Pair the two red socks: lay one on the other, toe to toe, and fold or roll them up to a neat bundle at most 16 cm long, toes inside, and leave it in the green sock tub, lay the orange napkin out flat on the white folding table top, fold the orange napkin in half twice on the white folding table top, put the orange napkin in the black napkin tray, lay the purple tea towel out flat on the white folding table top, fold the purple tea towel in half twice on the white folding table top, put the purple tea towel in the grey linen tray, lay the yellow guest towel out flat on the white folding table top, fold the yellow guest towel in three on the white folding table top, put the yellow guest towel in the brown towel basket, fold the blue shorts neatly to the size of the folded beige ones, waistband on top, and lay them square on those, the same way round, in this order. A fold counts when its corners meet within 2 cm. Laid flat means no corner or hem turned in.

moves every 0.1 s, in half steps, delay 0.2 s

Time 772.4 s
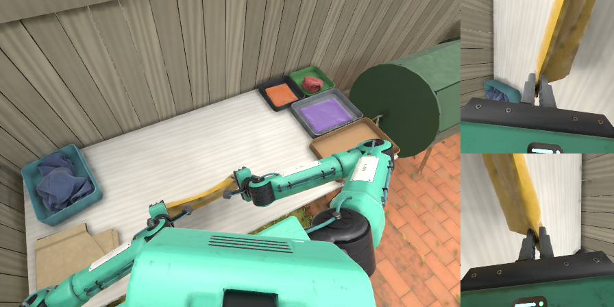C559 R503720354465575556467433567008e612666343 L438720323477575563533566433008e375700239

R492482520494500498500 L492484522
hold
hold
L498498496500500498500
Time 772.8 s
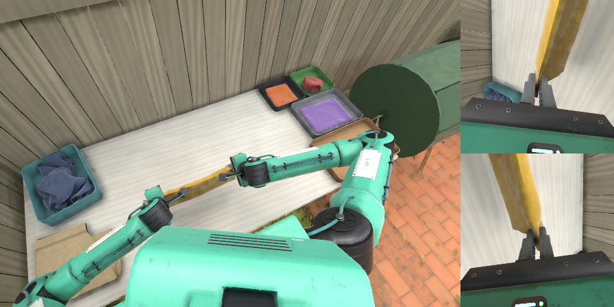C559 R501716361467579552465439571008e611660347 L436716331479579558535562429008e375697247

hold
R500498498
hold
hold
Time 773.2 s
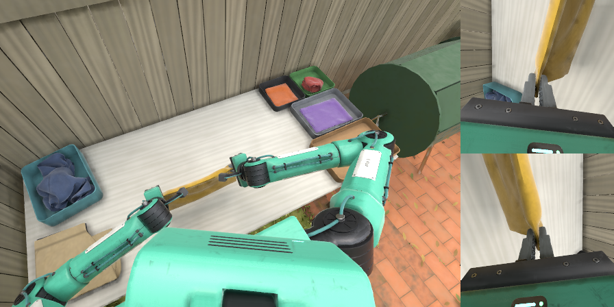C559 R501716361467579552466438571008e610660347 L436715331479579558535561429008e375697247

hold
hold
hold
hold
